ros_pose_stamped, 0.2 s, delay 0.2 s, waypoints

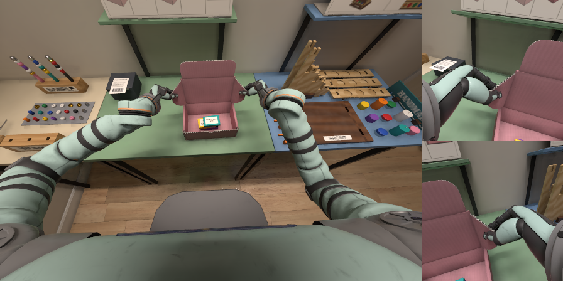R 526 -142 156, 42 67 -62, 85 -53 0, 0, tips 14 32 104, 18 41 105, 3 40 104. L 519 114 156, 45 -65 -61, -82 -57 0, 0, tips 14 -32 104, 18 -42 105, 4 -40 104. Base. Camera 125 -3 546, 45 -3 -89, -4 -100 1
right_pose: {position: {x: 0.5259, y: -0.1421, z: 0.1562}, orientation: {x: -0.786, y: -0.437, z: -0.383, w: 0.211}}
right_gripper: {position: 0.0000}
right_thumb: {thumb_x: 0.0141, thumb_y: 0.0316, thumb_z: 0.1042}
right_index: {index_x: 0.0175, index_y: 0.0413, index_z: 0.1052}
right_middle: {middle_x: 0.0029, middle_y: 0.0397, middle_z: 0.1043}
left_pose: {position: {x: 0.5190, y: 0.1143, z: 0.1560}, orientation: {x: 0.796, y: -0.416, z: 0.390, w: 0.201}}
left_gripper: {position: 0.0000}
left_thumb: {thumb_x: 0.0143, thumb_y: -0.0319, thumb_z: 0.1040}
left_index: {index_x: 0.0180, index_y: -0.0416, index_z: 0.1054}
left_middle: {middle_x: 0.0039, middle_y: -0.0404, middle_z: 0.1043}
base: {forward: 0.0000, left: 0.0000, turn_left: 0.000}

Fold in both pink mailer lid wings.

right_pose: {position: {x: 0.5263, y: -0.1371, z: 0.1530}, orientation: {x: -0.784, y: -0.442, z: -0.381, w: 0.212}}
right_thumb: {thumb_x: 0.0179, thumb_y: 0.0668, thumb_z: 0.0826}
right_index: {index_x: 0.0144, index_y: 0.0154, index_z: 0.0892}
right_middle: {middle_x: 0.0049, middle_y: 0.0287, middle_z: 0.0983}
left_pose: {position: {x: 0.5160, y: 0.1083, z: 0.1557}, orientation: {x: 0.795, y: -0.419, z: 0.388, w: 0.205}}
left_thumb: {thumb_x: 0.0144, thumb_y: -0.0419, thumb_z: 0.1000}
left_index: {index_x: 0.0170, index_y: -0.0346, index_z: 0.1024}
left_middle: {middle_x: 0.0041, middle_y: -0.0374, middle_z: 0.1024}
base: {forward: 0.0002, left: -0.0001, turn_left: 0.000}
